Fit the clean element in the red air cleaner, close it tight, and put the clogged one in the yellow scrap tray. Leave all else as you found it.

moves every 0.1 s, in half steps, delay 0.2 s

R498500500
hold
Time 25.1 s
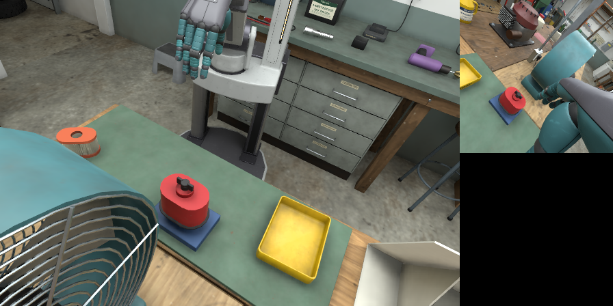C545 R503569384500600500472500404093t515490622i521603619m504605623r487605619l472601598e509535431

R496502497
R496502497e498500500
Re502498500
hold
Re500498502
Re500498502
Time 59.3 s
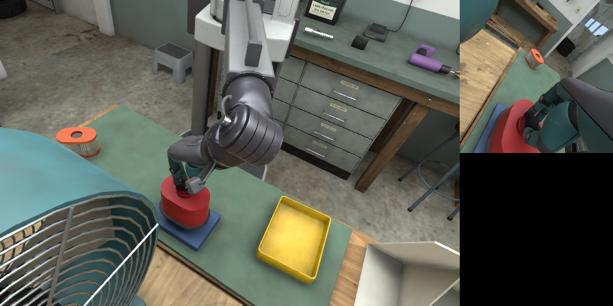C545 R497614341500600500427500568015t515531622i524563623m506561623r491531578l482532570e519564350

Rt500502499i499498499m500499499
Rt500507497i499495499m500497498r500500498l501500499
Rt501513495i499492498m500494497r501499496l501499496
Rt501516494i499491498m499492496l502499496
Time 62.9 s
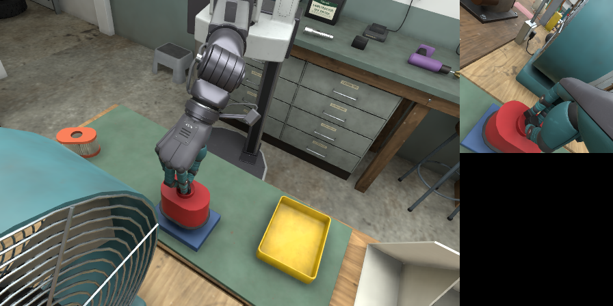C545 R496614342500600500452500412009t515535622i523561623m506557622r492528564l483531557e508564393

R498494502498462500500
R496496501500462498500
R496496499500462498500t500518492m500492496
R496496499500462498500
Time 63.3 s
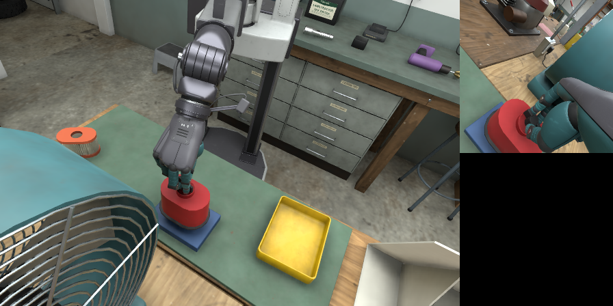C545 R496614342499600500478500402009t515536622i523561623m506557622r492528564l483531557e502564395

R496496499500462498500
R498496500500462498500
R496496499500462498500
R496496499500462498500
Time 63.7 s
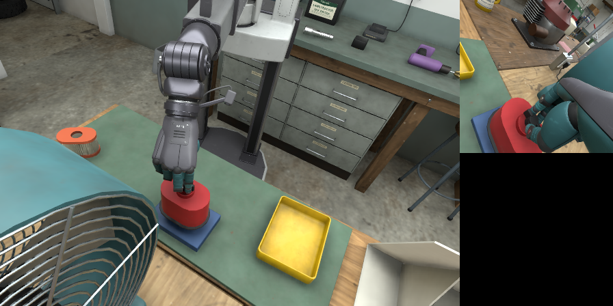C545 R496614342500600500505500400009t515536622i523561623m506557622r492528564l483531557e495564394

R498496500500462498500
R498496500500462498500
R498496500500462500500
R498494500500462500500
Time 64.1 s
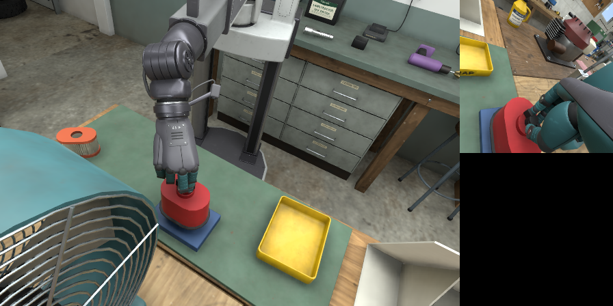C545 R496614342500600500529500404009t515536622i523561623m506557622r492528564l483531557e491564392

R498494500500462498500
R498496500502462498500
R498494502502462498500
R498494502500462498500
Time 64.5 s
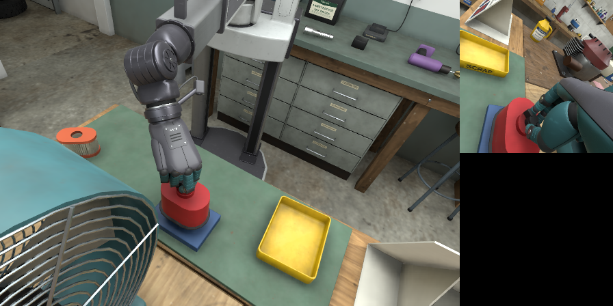C545 R496614341500600500557500418009t515536622i523561623m506558622r492528564l483531557e484564387

R498494502500462498500
R498494502500462500500
R498494500500462500500
R498494502500462498500
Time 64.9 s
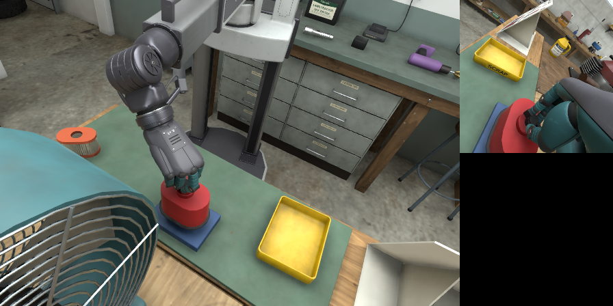C545 R496614341500600500577500436009t515536621i523561623m506558622r492528564l483531557e479564381

R498494502502462498500
R500494502502464500500
R500494502500470500500
R498494502500478500500
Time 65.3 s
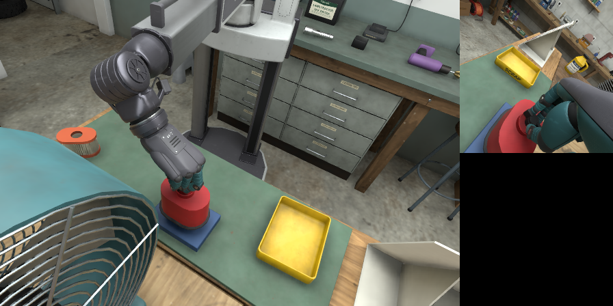C545 R496613341500600500591500459009t514536621i523561623m506558622r492528564l483531557e476564373

hold
R498494502500496500500
hold
hold
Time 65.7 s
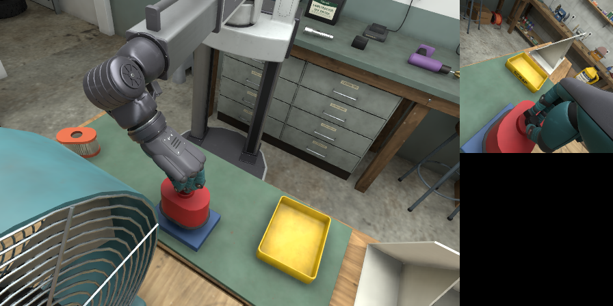C545 R496613341500600500595500469009t514536621i523561623m506558622r492528564l483531557e475564371

Rt501513495i499491498m499493497
Rt500504498i500497499m500498499r500500499
Rt500499500i500501500m500501500r500500501
Rr499500500
Ri499501500m500501500r500500499
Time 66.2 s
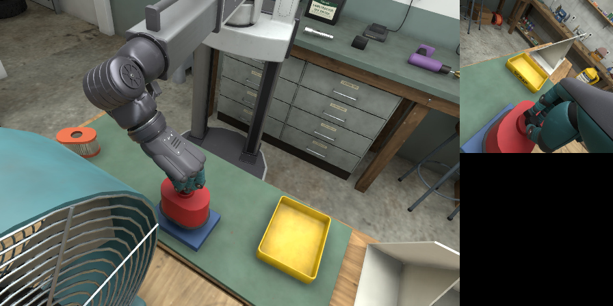C545 R496613341500600500595500469009t514536622i524561623m506558622r492528564l483531557e475564371

Rt500499500i500501500r500500499
Rt500497500i500503500m500502499
Rt500493500i500507500m500507499r500500503l500500503
Rt501490500i500509500m500512499l500500505
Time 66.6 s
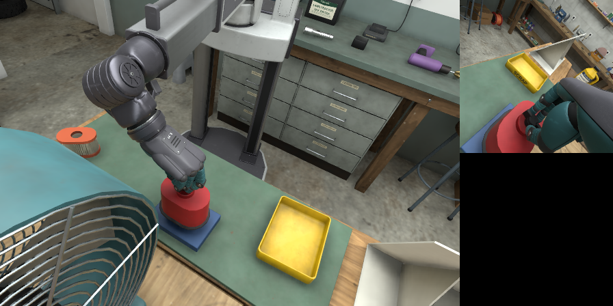C545 R496613341500600500595500469014t514534622i524564623m506561623r492528565l483531557e475563371

Rt501489500i500510500m500513500r499502509l499501510
Rt501488500i500510500m500511500l500501506
Rt500488501i500510500m500510501r499501505
Rr500501503l500501502
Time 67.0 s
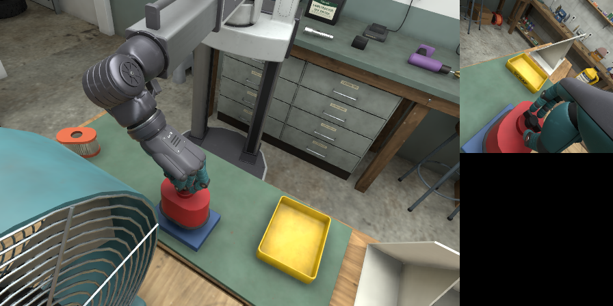C545 R496613341500600500595500469036t515523622i524574623m506574622r492529572l482531564e475563371

Rt500495500r500501503l500501502
Rl500501502
Rr500501502l500500505
R500500500500502500500l500500504
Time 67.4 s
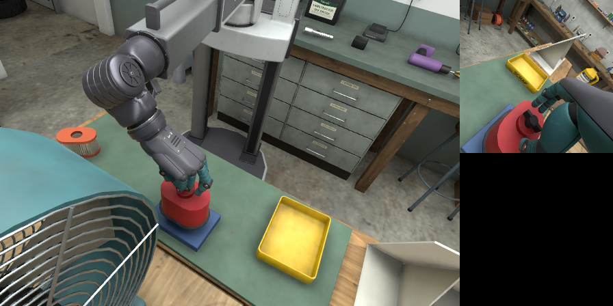C545 R496613341500600500595500469054t515513622i524582623m506582623r491531576l482532567e475563371

R500502500502512500500l500500502
R500504500502526500500l500500501
R498502500500546500500
R498500502498562500500
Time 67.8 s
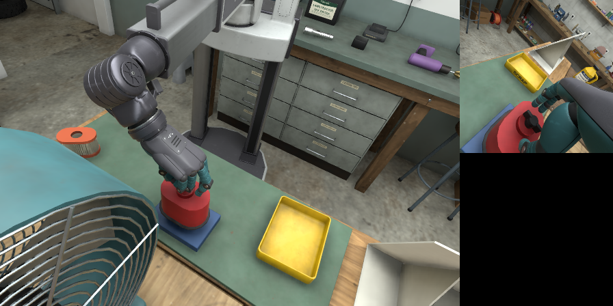C545 R496613341500600500593500463054t515513622i524583623m506582623r491531578l482532570e476564373

R500498502498570500500
R500498500500572500500
R500498500500572500500
R498500500498572500500
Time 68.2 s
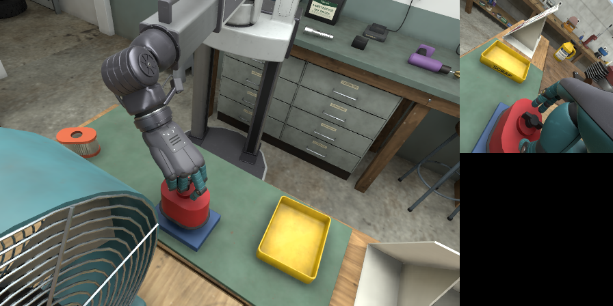C545 R496613341500600500568500427054t515513622i524583623m506582623r491532578l482532570e482564384

R500500500498572502500
R498500500500572502500
R498500500500572502500
R498500498500574502500
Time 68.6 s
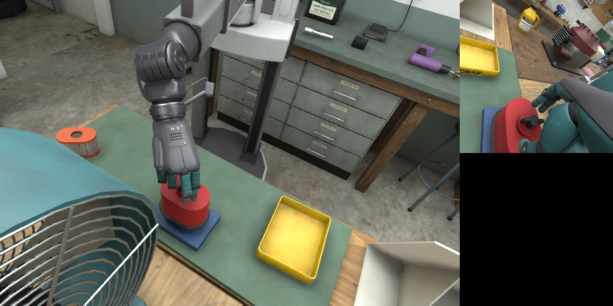C545 R496613341501600500523500403054t515513622i524583623m506582623r491532578l482532570e492564392

R500498498500574502500
R498498500500572502500
R498498500500572502500
R498500500500572502500
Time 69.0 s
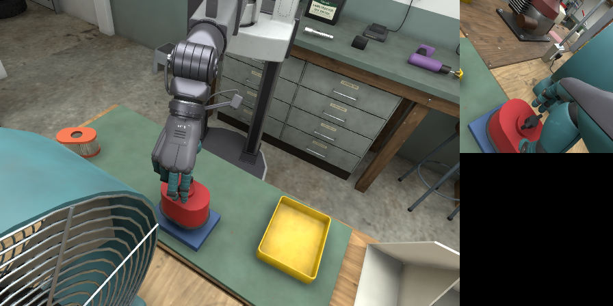C545 R496613341501600500471501404054t515513622i524583623m506582623r491532578l482532570e505564393

R498500500500574502500
R498500498500574502500
R498500498502572500500
R498500500502572500500
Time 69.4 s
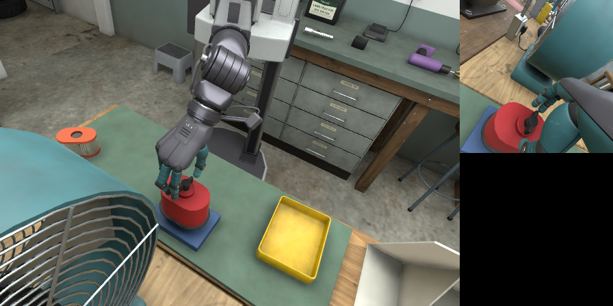C545 R496613342501600500427500432054t515513622i524583623m506582623r491532578l482532570e516564387

R496500499502574502500
R498500500502574502500
R498500498502572500500
R498500500502570500500
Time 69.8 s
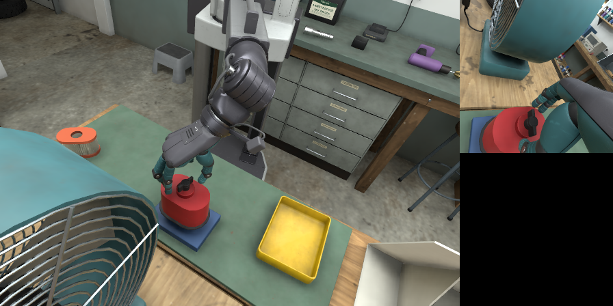C545 R496613342500600499403500477054t515513622i524583623m506582623r491532578l482532570e522564375

R498500500502558500500
R498500500502544500500
R498498500502530500500
R498498498502520500500
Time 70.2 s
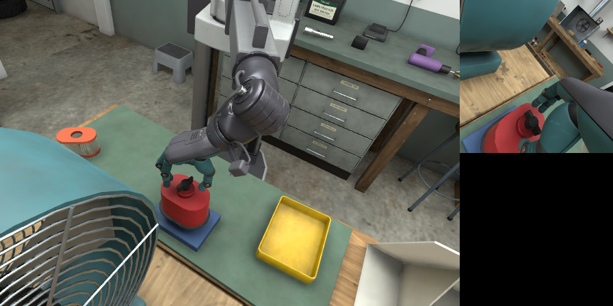C545 R496614342500600499402500522054t515513622i524583623m506582623r491532578l482532570e523564363

R498500500502510498500
R498500500500504498500
hold
R498500500500500500500
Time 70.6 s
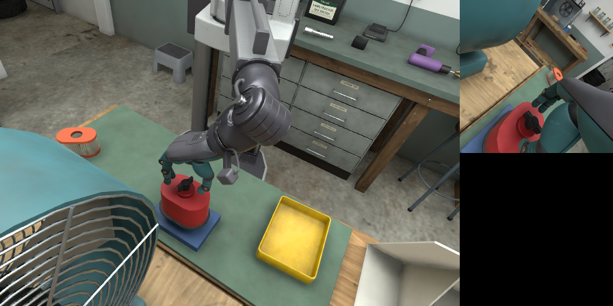C545 R497614341500600500406500534054t515513622i524583623m506582623r491532578l482532570e523564360

Rt500501500m500498500
Rt500505500i500497500m500495500
Rm500495500
Ri500497500m500494500
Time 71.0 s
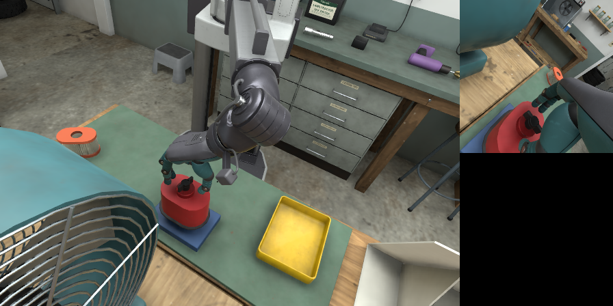C545 R497614341500600500406500535053t515513622i524583623m506581623r491532578l482532570e523564360

Ri500497500m500494500
Ri500497500m500494500
Rt500501500i500497500m500494500
Rt500502500i500495500m500494500
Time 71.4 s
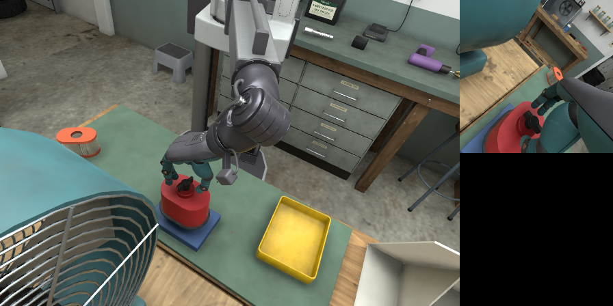C545 R497614341500600500406500534043t515518622i524579623m506574623r491532578l482532570e523564360

Rt500503500i500494500m500494500
Rt500504500i500493500m500494500
Rt500505500i500493500m500494500
Rt500505500i500493500m500494500
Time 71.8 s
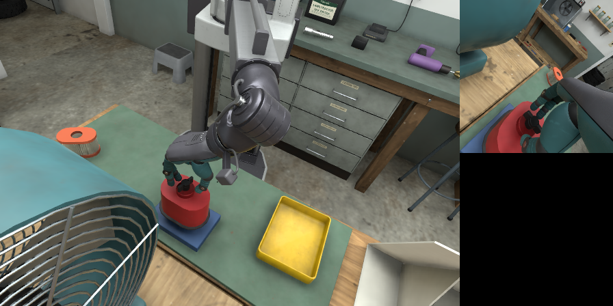C545 R497614341500600500406500534034t515520622i524573623m506566623r491532578l482532570e523564360

Rt500505500i500493500m500494500
Rt500505500i500493499m500494500
Rt500505500i500493499m500494500
Rt500505500m500499499
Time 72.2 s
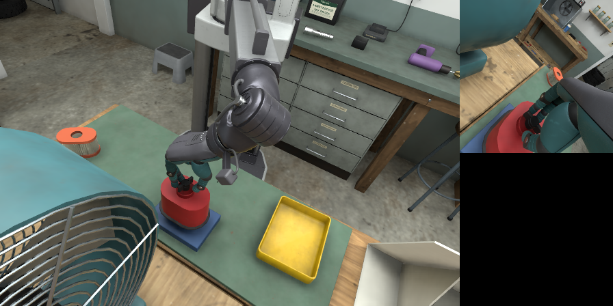C545 R497614341500600500406500534021t515526622i524564623m506559623r491532578l482532570e523564360

Rt500505500
Rt500505500i500502501
Rt500506500
Rt500504499i500498499m500498499
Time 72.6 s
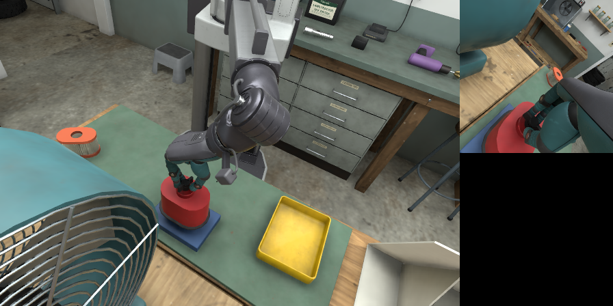C545 R496614341500600500406500534013t515531622i524560622m506559623r491532578l482532570e523564360

Rt501511496i499493498m500493497r500499497l501500498
Rt502518492i498489497m499489495r500499496l502499496
Rt502520491i498488497m499488494r500499496
Rm499489495r500499496l502499496
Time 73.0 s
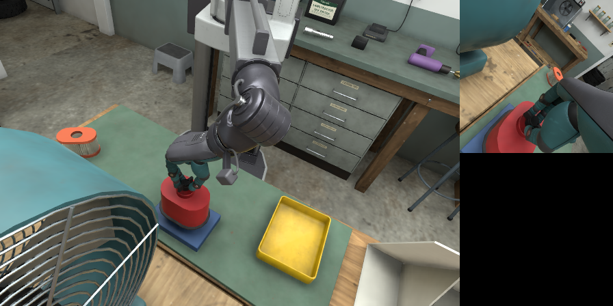C545 R497614341500600500406500534010t516534622i524560622m506558623r492531577l482532569e523564360

Rr500499496l501499496
Ri498490497r500499496l501499496
Rm500491496r500499496l501499496
R498498500500498500500r500499496l501500497
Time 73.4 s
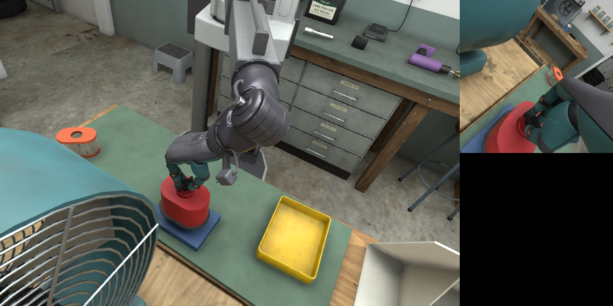C545 R497614341500600500406500535008t516534622i524558622m505556622r492530573l483530564e523564360

R498498500500492500500
R498498500500484500500r500499496l500501498
R498498500500474500500
R498498502500464498500r500500496l500501498
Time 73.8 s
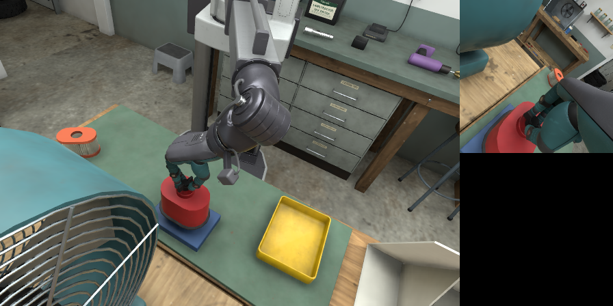C545 R497614341500600500404500529008t515534622i524558622m506556622r492529569l484530560e523564362

R498498502500460498500
R498498502498460500500
R498496502498462500500r500500497
R498498502500462500500
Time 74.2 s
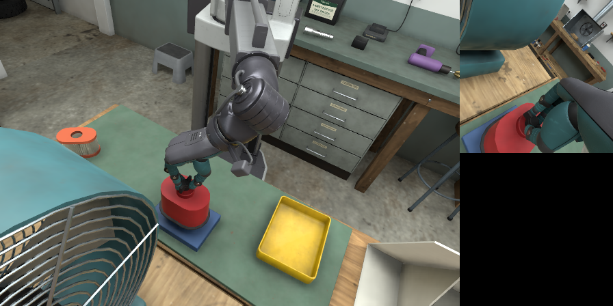C545 R496614341500600500400500503008t516534622i524558622m506556622r492529566l483531557e523564369

R498498502500460500500
R498496502500460500500
R498498502498462500500
R497498504498462498500
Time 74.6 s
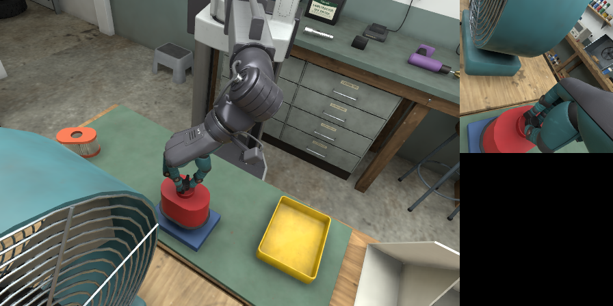C545 R496614341500600500403500478008t516534622i524559622m506556622r492529565l483531557e522564375

R497496504500460498500
R498496502500460500500
R498496502500460500500t500520492m500492496
R497496504500462500500
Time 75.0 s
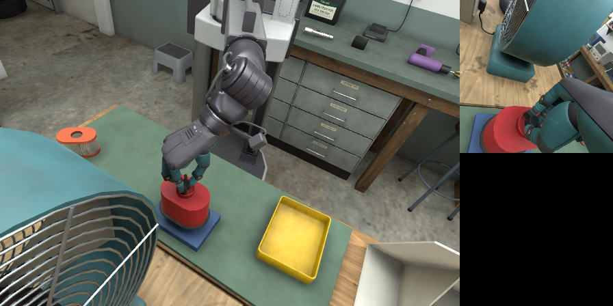C545 R496614341500600500414500448008t516534622i524559622m506556622r492529565l483531557e518564384

R497496504498462498500
R497496504498460498500
R497496504500460498500
R498496502500460500500
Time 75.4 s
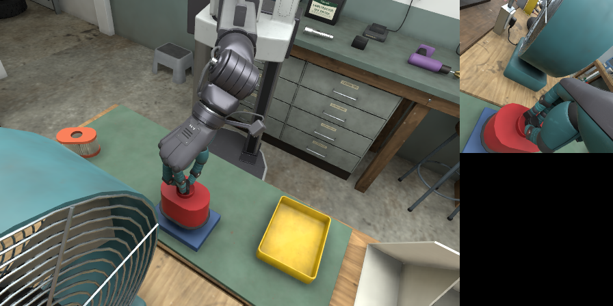C545 R496614342500600500432500426008t516534622i524559622m506556622r492529565l483531557e513564390

R498496502500460500500
R497494504500462498500
R495494503500462498500
R495494503500460498500
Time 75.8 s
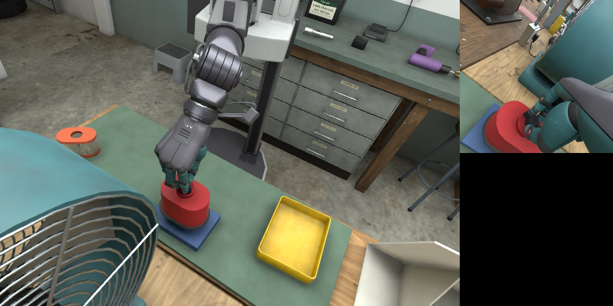C545 R496614341500600500456500410008t516534622i524559622m506557622r492529565l483531557e508564393

R497496504500460498500
R497496504500460498500
R497494504498460500500
R495494503498462500500
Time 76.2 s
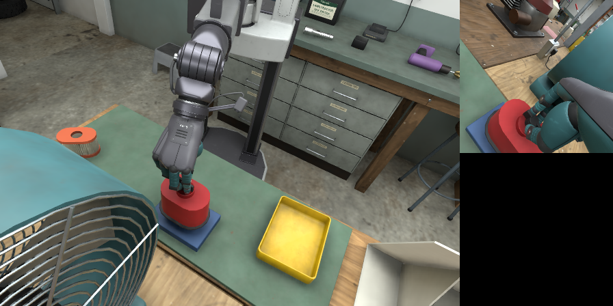C545 R496614341500600500483500401008t516535622i524559622m506557623r492529565l483531557e501564394

R496494501500462498500
R496496501502460498500
R496494501500460498500
R496494501500460498500
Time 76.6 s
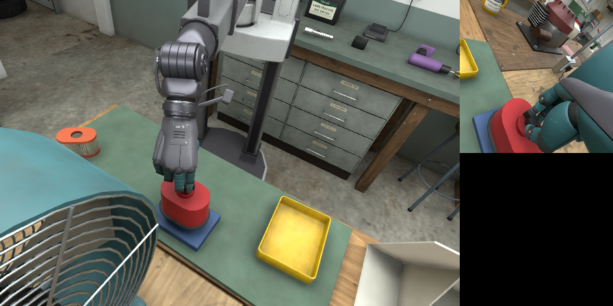C545 R496614341500600500511500401008t516535622i524559622m506557623r492529565l483531557e494564393

R496494501500460498500
R496494501500460498500
R496494501500460498500
R496494501500460500500
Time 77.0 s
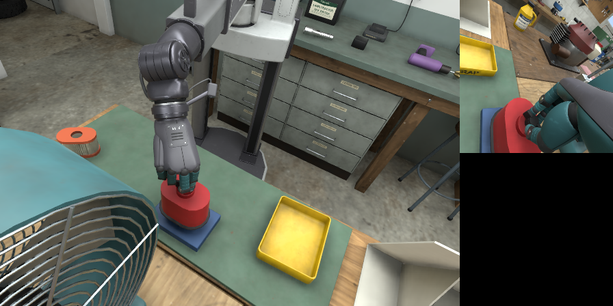C545 R496614341500600500539500408008t516535622i524559622m506557623r492529565l483531557e488564390

R496494501502460500500
R496494501502462498500
R496494501500462498500
R496494501500460498500
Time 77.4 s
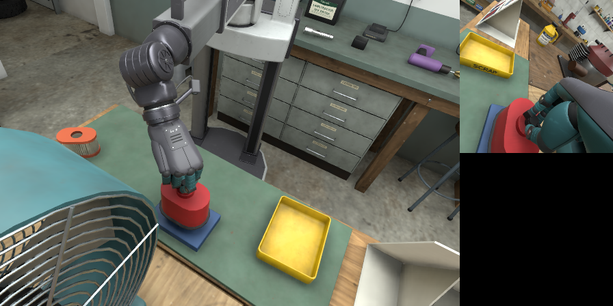C545 R496613341500600500563500422008t516535622i524559622m506557623r492529565l483531557e482564385

R496494501502460500500
R496494501502460500500
R496494501500460498500
R496492501500462498500
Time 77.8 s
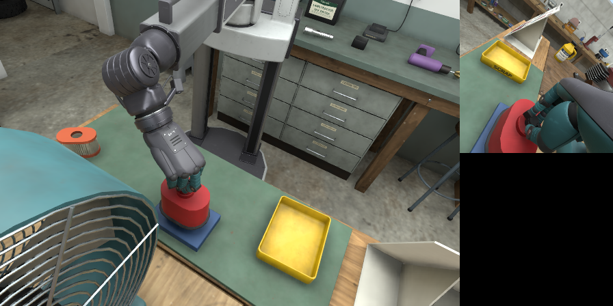C545 R496613341500600500582500443008t515535622i524559622m506557623r492529565l483531557e478564378

R496492501502468500500
R496494501502476500500
hold
R496492501500496498500
